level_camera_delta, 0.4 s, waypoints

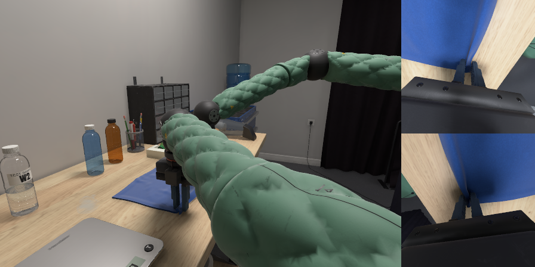R 18 321 684, -1 100 1, -93 -1 37, 13. L -55 321 500, 0 100 0, 93 0 -37, 14. Camera 336, 0 25 97, 100 1 0

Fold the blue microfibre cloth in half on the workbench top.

R496503502500500500495 L497503501500501500493
